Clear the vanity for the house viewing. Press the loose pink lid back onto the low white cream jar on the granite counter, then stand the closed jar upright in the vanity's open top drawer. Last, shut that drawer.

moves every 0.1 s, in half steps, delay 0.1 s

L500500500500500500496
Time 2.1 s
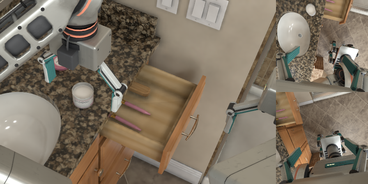C551 R580664351500600500589500455144e647621305 L487662377500600500589500455144e429639333

L496508513
L490518533500500500489e501502507
L482532563e503500508
L475546586500500500493e505502518
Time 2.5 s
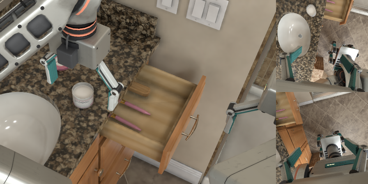C551 R580664351500600500589500455144e647621305 L487663379500600500589500455133e429640334

L470556606
L467566620500500500492
L464570627
L462574631502500501493
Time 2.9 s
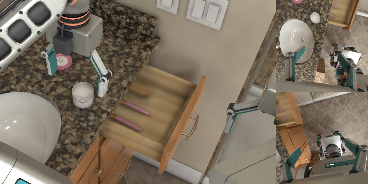C551 R580664351500600500589500455144e647621305 L482672396500600499589499455117e430640338

L460572630
L458568631504500502492
L458568631
L459570632503500499493
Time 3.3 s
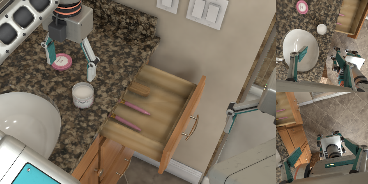C551 R580664351500600500589500455144e647621305 L476683416500600499589499455102e433644348

L461572633
L461574633504500500497
L462576631
L463576629
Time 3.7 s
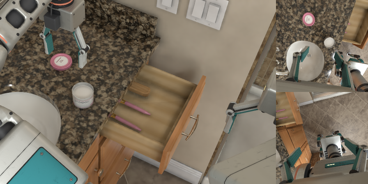C551 R580664351500600500589500455144e647621305 L470694436500600498589499455092e438646360

L463580624
L464586623
L466590613
L471590599
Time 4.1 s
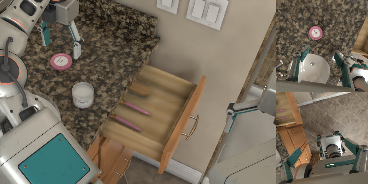C551 R580664351500600500589500455144e647621305 L465707456500600499589499455092e448649372

L477580578
L483566556
L491546536
hold
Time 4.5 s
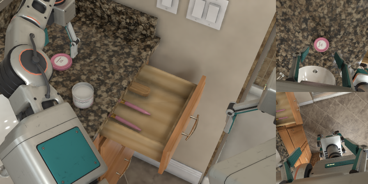C551 R580664351500600500589500455144e647621305 L461719468500600499589500455092e457656383

hold
hold
L499502502500500500500
hold
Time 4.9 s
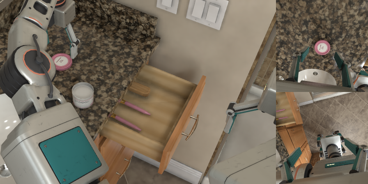C551 R580664351500600500589500455144e647621305 L461721469500600500589500455092e459658385

hold
hold
L500500500
L503512499
L503526499e487514498
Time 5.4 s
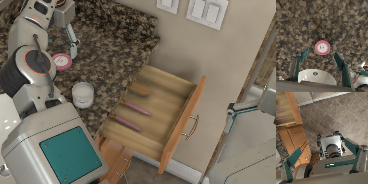C551 R580664351500600500589500455144e647621305 L461721469500600500589500455092e459658385

L503540499e483522498
L501546498
L501548498
L501544498
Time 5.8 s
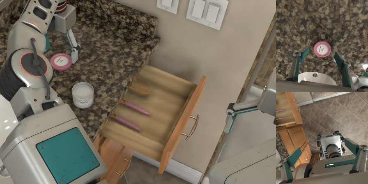C551 R580664351500600500589500455144e647621305 L461727469500600500589500455092e457660385

L500536500
L500528500500500500460
L502518501500500500460
L500510500500500500460
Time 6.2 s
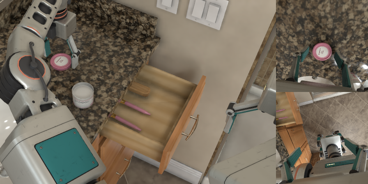C551 R580664351500600500589500455144e647621305 L461733469500600500589500455090e456663385

L500504500500500500460
L500502500500500500490
L500502500500500500490
L500502500500500500490
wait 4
L500486500
L501466498
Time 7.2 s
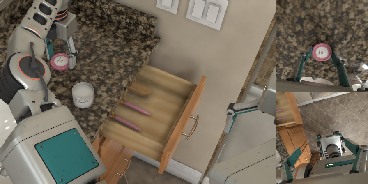C551 R580664351500600500589500455144e647621305 L461733469500600500589500455071e456663385

L503438495
L507418486
L521412466
L540418442
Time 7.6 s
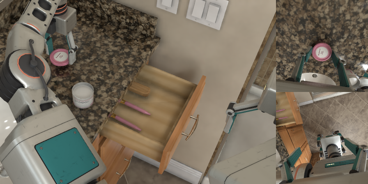C551 R580664351500600500589500455144e647621305 L461726468500600500589500455071e456660384

L556440418e443468440
L566464399
L572486391
L574498391
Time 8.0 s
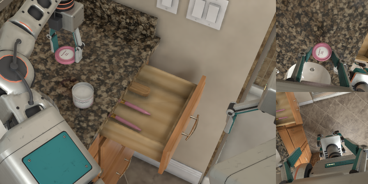C551 R580664351500600500589500455144e647621305 L469715458499600501589501455071e448654376

L568500402
L558502415
L544502433
L533502452
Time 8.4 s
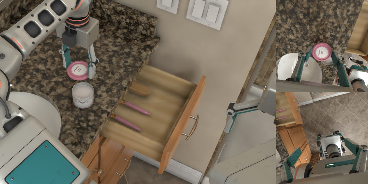C551 R580664351500600500589500455144e647621305 L479714442499600501589501455071e439655368

L520502470
hold
hold
hold
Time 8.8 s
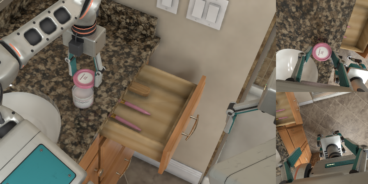C551 R580664351500600500589500455144e647621305 L483715436500600500589500455071e437656366

hold
L501510494491500505500
L501520489485500508500
L500528487479500510500
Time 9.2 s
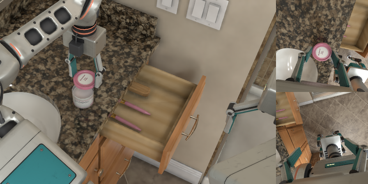C551 R580664351500600500589500455144e647621305 L483715435499600498589500455071e437656366

L497528487481500511500
L496524489486500506500
L496518489
L495512491
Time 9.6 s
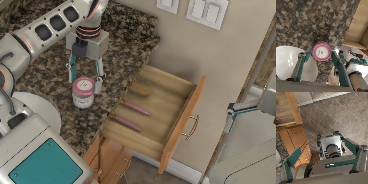C551 R580664351500600500589500455144e647621305 L483720433494599488589500455071e442653370

L494508490e488514496
L492504489
L493502488
L492502489506500496500
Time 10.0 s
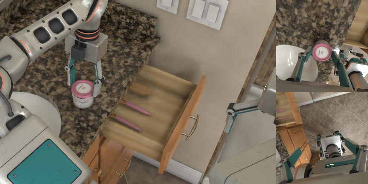C551 R580664351500600500589500455144e647621305 L482721432494599487589500455071e441654369

L495504491514500494500
L495506493520500492500
L498508495521500490500
L501510498
